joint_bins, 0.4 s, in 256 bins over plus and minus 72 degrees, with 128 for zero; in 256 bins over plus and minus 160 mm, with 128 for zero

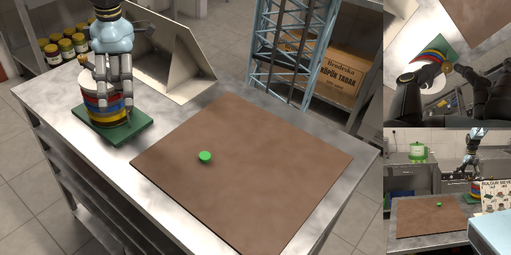R joints 17 50 7 82 -7 49 -45, 825 -161 200, 0 0 -100, 79 61 0, 32, tips 0 -29 176, 30 124 157, 0 26 178, -30 125 157. Torso joints 667. Base. Camera 1326 393 718, -60 -40 -69, -55 84 -1

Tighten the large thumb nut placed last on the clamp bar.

128 128 128 128 128 128 127 45 128 131 128 128 128 128 128 125 128 128 128 128 128 128 128 128
